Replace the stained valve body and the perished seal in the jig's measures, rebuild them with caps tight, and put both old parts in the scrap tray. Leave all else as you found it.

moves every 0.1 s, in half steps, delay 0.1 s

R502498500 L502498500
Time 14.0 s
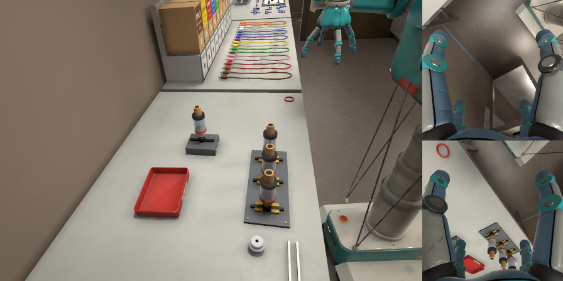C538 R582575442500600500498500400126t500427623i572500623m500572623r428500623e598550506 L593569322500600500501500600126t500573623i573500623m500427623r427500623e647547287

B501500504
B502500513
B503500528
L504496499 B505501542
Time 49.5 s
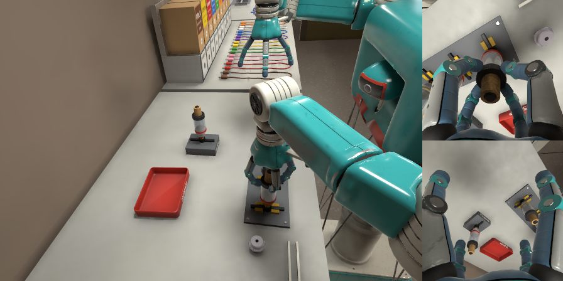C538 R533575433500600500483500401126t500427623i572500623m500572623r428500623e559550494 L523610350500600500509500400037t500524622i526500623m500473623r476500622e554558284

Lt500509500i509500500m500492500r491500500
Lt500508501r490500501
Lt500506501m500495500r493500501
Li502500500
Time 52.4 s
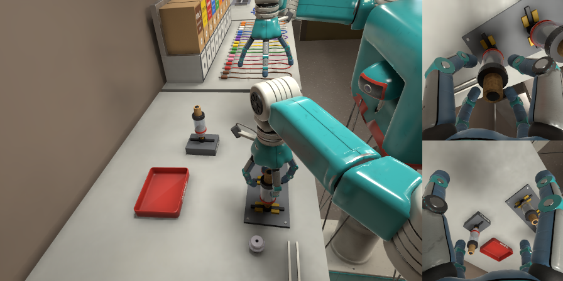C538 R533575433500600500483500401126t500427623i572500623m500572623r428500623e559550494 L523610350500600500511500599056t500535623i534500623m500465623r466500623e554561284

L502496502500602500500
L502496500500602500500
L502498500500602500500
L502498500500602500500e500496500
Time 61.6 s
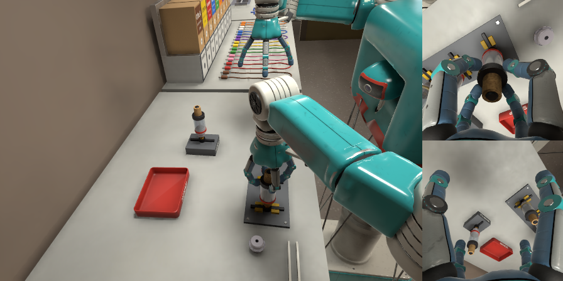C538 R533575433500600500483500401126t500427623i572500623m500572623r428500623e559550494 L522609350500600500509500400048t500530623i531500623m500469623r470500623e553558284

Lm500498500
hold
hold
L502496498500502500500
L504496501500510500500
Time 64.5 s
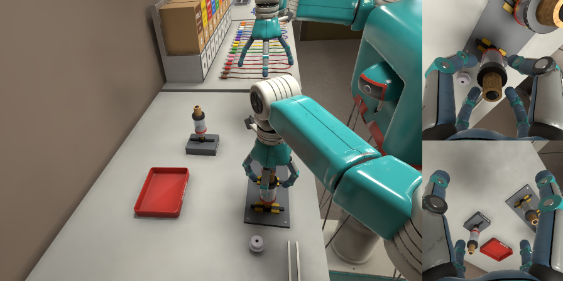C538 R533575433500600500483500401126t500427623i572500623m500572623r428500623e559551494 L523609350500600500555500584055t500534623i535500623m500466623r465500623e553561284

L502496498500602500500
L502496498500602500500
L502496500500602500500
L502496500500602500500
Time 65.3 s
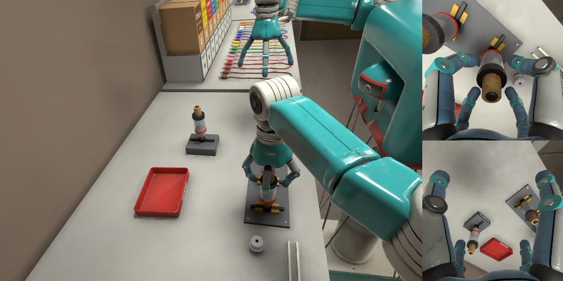C538 R533575433500600500483500401126t500427623i572500623m500572623r428500623e559550494 L523609350500600500589500454055t500534623i535500623m500466623r465500623e553561284

L502496500500556500500
L502498500500542500500
L502496500500528500500
L502496500500514500500
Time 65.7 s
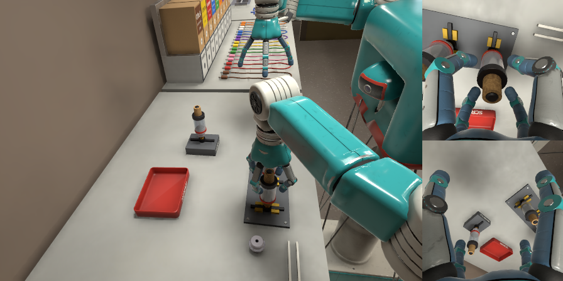C538 R533575433500600500483500401126t500427623i572500623m500572623r428500623e559550494 L523610350500600500566500425055t500534623i535500623m500466623r465500623e553562284

hold
hold
Lt500497500i496500500m500504500r504500500
Lt500489500i489500500m500512500r512500500
Lt500489500i489500500r512500500
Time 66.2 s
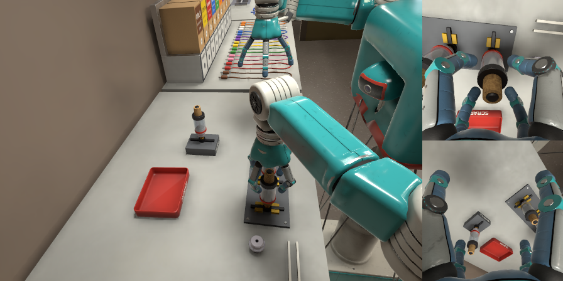C538 R533575433500600500483500401126t500427623i572500623m500572623r428500623e559550494 L523610350500600500563499422051t500532623i533500623m500468623r467500623e553562285

Lt500489500i488500500m500511500r511500500
Lt500497499i494500498m500506498r507500498
Lt500485492i477500488m500525487r525500487
Lt500476485i467500478m500535476r535500476
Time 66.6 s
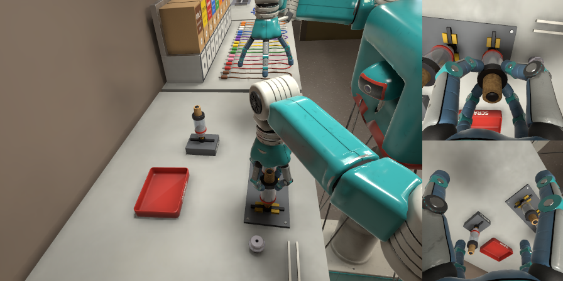C538 R533575433500600500483500401126t500427623i572500623m500572623r428500623e559550494 L523609350500600500563499422035t500524623i524500623m500475623r476500624e553562285

Lt500477487i469500480m500534478
Lt500479488i470500481r533500478
Li471500482
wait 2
L502492500
L502488500
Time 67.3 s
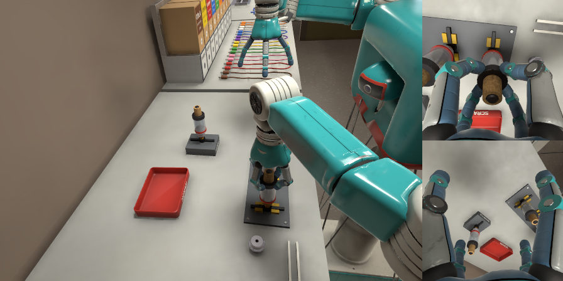C538 R533575433500600500483500401126t500427623i572500623m500572623r428500623e559550494 L523610350500600500563500422032t500522622i522500621m500476623r476500623e553562285

L502488498502492500500
L502494498500480500500
L502496498500466500500
L500498500500456500500
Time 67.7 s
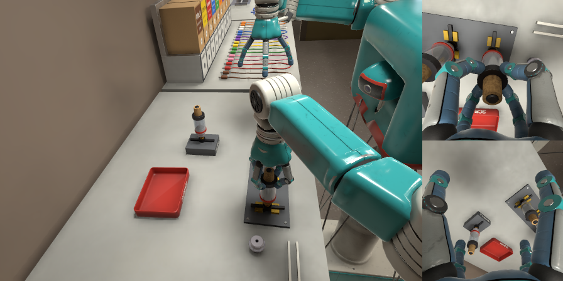C538 R533575433500600500483500401126t500427623i572500623m500572623r428500623e559550494 L523609350500600500570500429032t500522622i522500621m500476623r476500623e553561284

L502498500500444500500
L502496500500432500500
L502496500500418500500
L502496500500408500500
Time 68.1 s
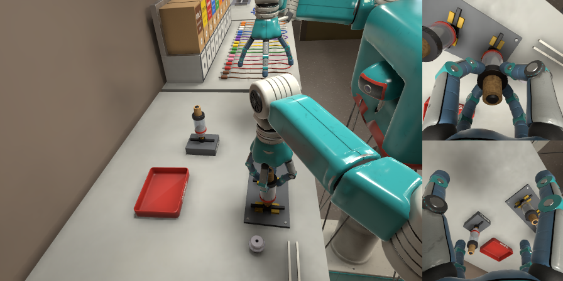C538 R533575433500600500483500401126t500427623i572500623m500572623r428500623e559550494 L523609350500600500594500467032t500522622i522500621m500476623r476500623e553561284

L502496500500406500500
L502496500500404500500i471499483m499534478r534499478e500492500
L502496498500404500500
L502496498500404500500i471499483m499534478r534499478
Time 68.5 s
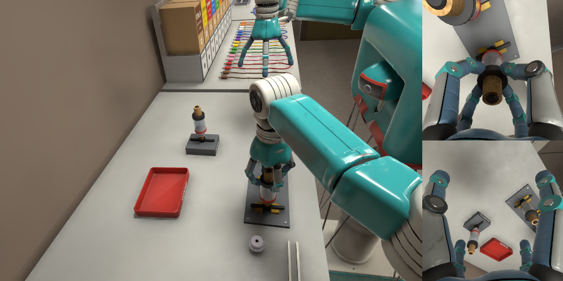C538 R533575433500600500483500401126t500427623i572500623m500572623r428500623e559550494 L523609350500600500593500536032t500522622i522500621m500476623r476500623e553560284

L502496498500404500500i471499483m499534478r534499478
L502496498500404502500i471499483m499534478r534499478
L502496498500404502500i471499483m498534478r534499478
L502498500500406500500i471499483m498534478r534499478
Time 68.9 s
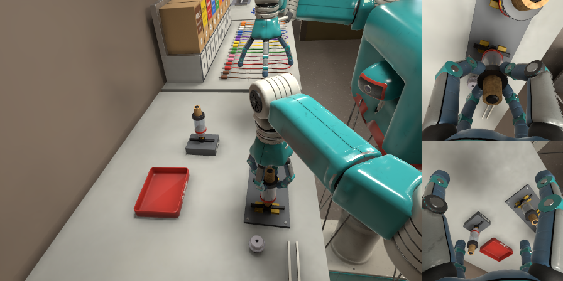C538 R533575433500600500483500401126t500427623i572500623m500572623r428500623e559550494 L523609350500600500547500588032t500522621i522500621m500476623r476500623e554560284

L500498500500414500500i471499483m498534478r534499478
L500498500500424500500i471498483m498534478r534499478
L500496500500436500500t500480489i471498483m498534477r534498477
L502496498500448500500i471498483m498534477r534498477
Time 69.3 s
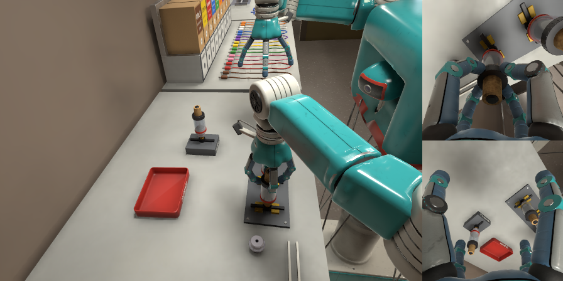C538 R533575433500600500483500401126t500427623i572500623m500572623r428500623e559550494 L522609350500600500488500599032t500522621i522500621m500476623r476500623e553560284

L502496498500462502500i471498483m498534477r534498477
L502494500500472502500i471498483m498534477r534498477e500490500
L502494500i471498483m498534477r534498477
L502494498500496500500t500478488i469498481m498536475r536498475
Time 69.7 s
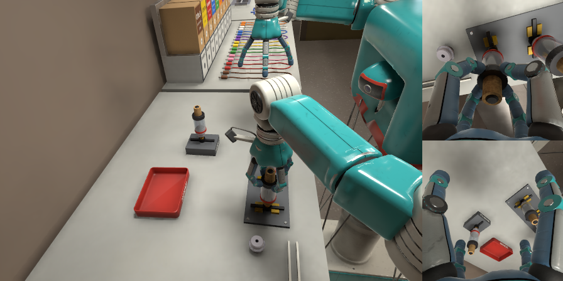C538 R533575433500600500483500401126t500427623i572500623m500572623r428500623e559550494 L522609350500600500463500593032t500522622i522500621m500476623r476500623e554559284

Lt500480489i471498483m498534477r534498477
Li472498483m498534477r534498477
L502498500i472498483m498534477r534498477
L502500500i472498483m498534477r534498477
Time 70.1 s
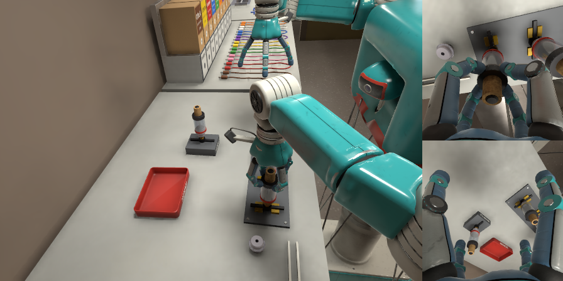C538 R533575433500600500483500401126t500427623i572500623m500572623r428500623e559550494 L523609349500600500463500593032t500522621i522500621m500476623r476500623e554559284

L502500500500498500500i472498483m497534477r534498477
L502500500500490500500i472498484m497534477r534498477
L502498500500480500500i472498484m497534477r534498477
L502496500498466500500i472498484m497534477r534498477
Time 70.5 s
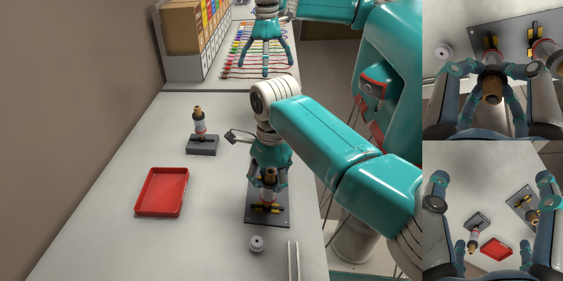C538 R533575433500600500483500401126t500427623i572500623m500572623r428500623e559550494 L523609350500600500458500591032t500522622i522500621m500476623r476500623e554559284

L502494500498454500500i472498484m497535477r534498477
L502494500500444500500i472498484m497535477r534498477
L502496500500432500500i472497484m497535477r534498477
L502496500500420500500i472497484m497535476r534498476
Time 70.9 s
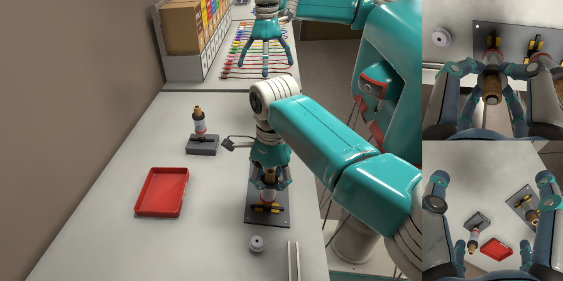C538 R533575433500600500483500401126t500427623i572500623m500572623r428500623e559550494 L523609350500600500428500570032t500522622i522500621m500476623r476500623e553559284

L502496500500410500500i472497484m497535476r534498476
L502496498500404502500i472497484m497535476r534498476
L502496498500404500500i472497484m497535476r534498477
L502496500500404500500i472497484m497535476r534498477
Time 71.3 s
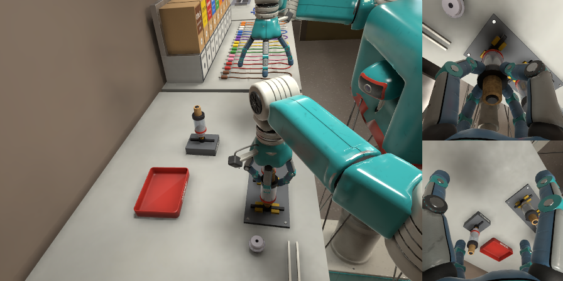C538 R533575433500600500483500401126t500427623i572500623m500572623r428500623e559550494 L523609350500600500401500510032t500522622i522500621m500476622r476500622e554559284

L500494500500404500500i472497484m497535476r534498477
Re500502500 L500494500500404500500i472497484m497535476r535497477e500490502
L502496500500404500500i472497485m497535476r535497477
L502496500500404500500i473497485m497535476r535497477
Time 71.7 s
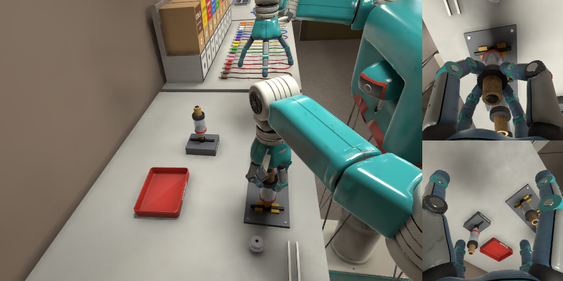C538 R533575433500600500483500401126t500427623i572500623m500572623r428500623e559551494 L522609350500600500418500443032t500522622i522500621m500476622r476500622e554558284

L502496500500406500500i472497485m497535476r535497477
L502496500500414500500i472497485m497535476r535497477
L504496499500424500500t499481490i472497485m497535476r535497477
L504496499500436500500i472497485m497535476r535497477
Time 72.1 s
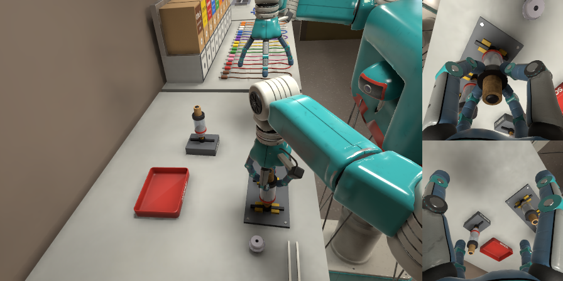C538 R533575433500600500483500401126t500427623i572500623m500572623r428500623e559551494 L522609350500600500470500405032t500522622i522500622m500476622r476500622e554558284

L502496498500448500500i472497484m497535476r535497477
L502496500500462500500i472497484m497535476r535497477
L502496500500472500500i472497484m497535476r535497477
Li472497484m497535475r535497476
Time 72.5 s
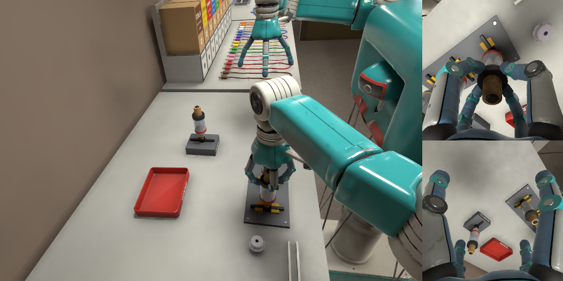C538 R533575433500600500483500401126t500427623i572500623m500572623r428500623e559551494 L523609350500600500505500400032t500522622i522500622m500476622r477500622e554558284

L502496498500496500500i473497484m497535475r535497476
Li473497484m497535475r535497476
Li473497484m497535475r535497476
Li473497485m497535476r535497477
L502494500i473497485m497535476r535497477
L502492500i473497484m497535476r535497476
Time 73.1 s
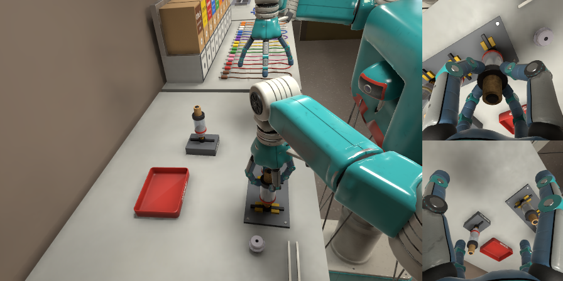C538 R533575433500600500483500401126t500427623i572500623m500572623r428500623e559551494 L523609350500600500509500400032t500522622i522500622m500476622r476500622e554558284

L502490500i473497484m497535476r535497476
L502490500i473497485m497535476r535497476
Li473497485m497535476r535497476
Li473497485m497535476r535497476
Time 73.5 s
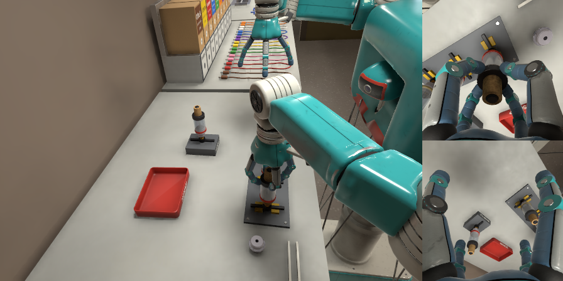C538 R533575433500600500483500401126t500427623i572500623m500572623r428500623e559551494 L523609350500600500509500400032t500522622i522500622m500476622r477500622e554558284

Lt499481490i473497485m497535476r535497476
Lt499481490i473497485m496535476r535497476
Lt499481490i473497485m496535476r535497476
L502498500t499481490i473497485m496535476r535497476
L502502500t499481490i473497485m496535476r535497476
Lt499481490i473497485m496535475r535497476
Lt499481490i473496485m496535475r535497476
Lt499481490i473496485m496535475r535497476
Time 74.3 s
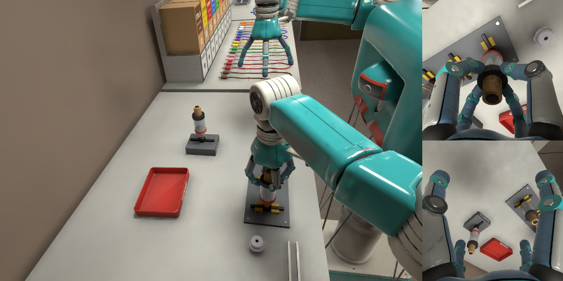C538 R533575433500600500483500401126t500427623i572500623m500572623r428500623e559551494 L523609350500600500509500400033t500522622i523500622m500476622r476500623e554558284

Lt499481490i473496485m496535475r535497476
Lt500485493i479498489m498529483r529498483
Lt500495498i492499497m499511496r511499496
Lt500501500i501500500m500499500r499500500
Lt500502500i502500500m500498500r498500500
Lt500503500i503500500m500498500r498500500
Lt500504500i503500500m500497500r497500500
Lt500508500i508500500m500493500r492500500
Lt500508501i508500501
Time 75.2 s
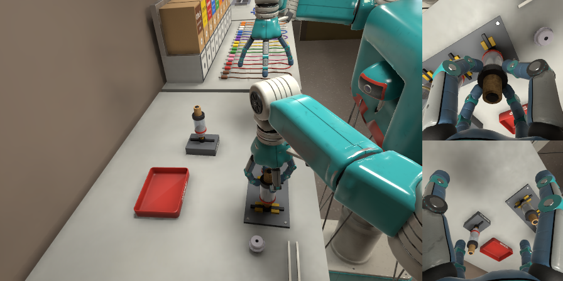C538 R533575433500600500483500401126t500427623i572500623m500572623r428500623e559551494 L523609350500600500509500400042t500527622i526500622m500472623r472500623e554558284

Lm500495500
hold
Li502500500
Lt500501500
L502496498500502500500
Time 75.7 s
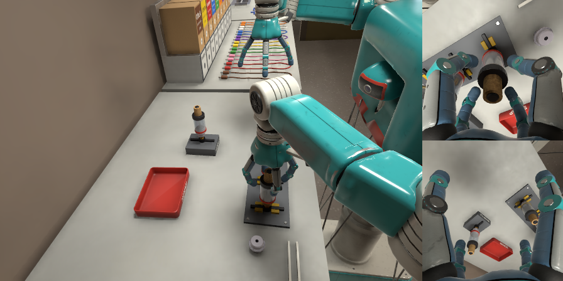C538 R533575433500600500483500401126t500427623i572500623m500572623r428500623e559551494 L523609350500600500509500400055t500534623i534500623m500466623r466500623e554558284

L502496500500510500500
L502498500500522500500
L502498500500538500500
L502496500500552500500
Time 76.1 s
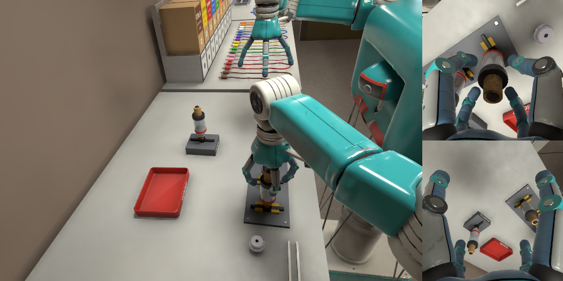C538 R533575433500600500483500401126t500427623i572500623m500572623r428500623e559551494 L523609350500600500497500400055t500535623i534500623m500466623r466500623e554558284

L502494500500566500500
L500494500500578500500
L502496498500592500500e500494502
L502496498500602500500
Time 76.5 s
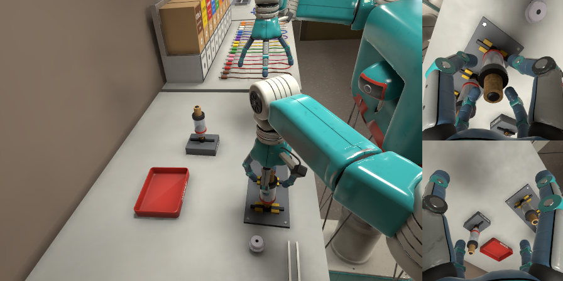C538 R533575433500600500483500401126t500427623i572500623m500572623r428500623e559550494 L523609350501600500448500415055t500535623i534500623m500466623r466500623e553558284

L502494500500608502500
L502496500500610500500
L500496500500610500500
L500498500500608500500
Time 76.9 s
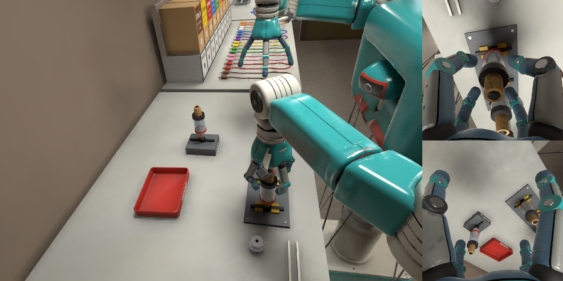C538 R533575433500600500483500401126t500427623i572500623m500572623r428500623e559550494 L523609350500600499402500478055t500535623i534500623m500466623r466500623e553559284

L502498498500610500500
L502496498500610500500
L502496498500610500500
L502498500500610500500
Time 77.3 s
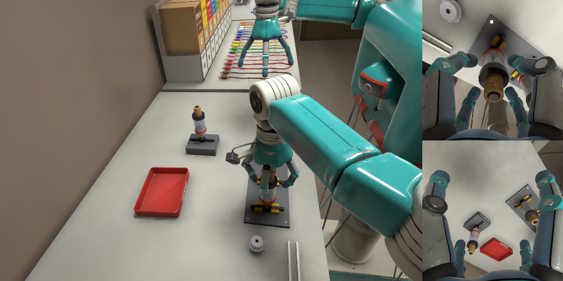C538 R533575433500600500483500401126t500427623i572500623m500572623r428500623e559550494 L523609350500600499417500556055t500535623i534500623m500466623r466500623e553560284

L502498500502610500500
L502496498502610500500
L502494498500610500500
L502496500500608500500
